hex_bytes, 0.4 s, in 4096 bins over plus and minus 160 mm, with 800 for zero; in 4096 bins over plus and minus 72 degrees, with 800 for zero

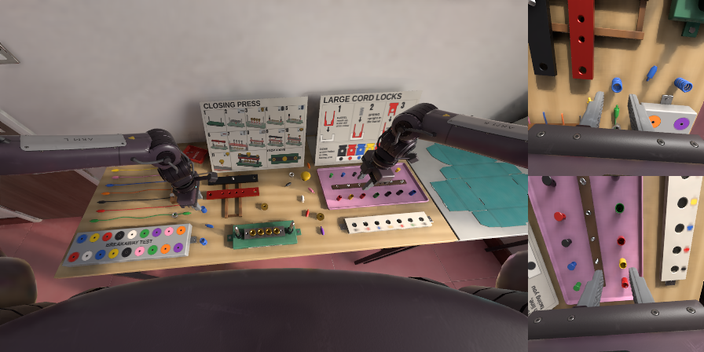R 372 582 359, 0 100 0, 8 0 -100, 37. L -240 608 290, 0 100 0, 9 0 -100, 34. Base. Head -2 56. Camera 690, 0 83 55, 100 0 0

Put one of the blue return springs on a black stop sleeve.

800800800800800800AAA81F8108C7800800800AFB800800800800800
